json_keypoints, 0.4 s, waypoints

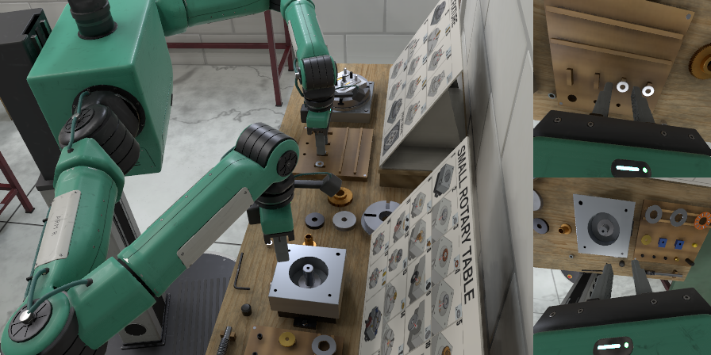R 377 -422 203, 0 0 -100, 3 -100 0, 30. L 492 24 49, 0 0 -100, -26 -97 0, 30. Base. Camera 410 -1024 906, -5 74 -67, 99 -4 -12
{"right": {"points": [377.1, -421.6, 323.3, 376.2, -396.7, 203.3, 377.7, -446.4, 203.3]}, "left": {"points": [491.4, 23.8, 169.2, 485.0, -0.2, 49.2, 498.0, 48.4, 49.3]}, "base": [0.0, 0.0, 0.000]}

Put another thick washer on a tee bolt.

{"right": {"points": [377.2, -421.2, 323.5, 376.3, -396.1, 203.5, 377.8, -446.3, 203.5]}, "left": {"points": [490.0, 22.8, 154.6, 483.5, -1.2, 34.5, 496.6, 47.3, 34.6]}, "base": [0.2, -0.1, 0.000]}
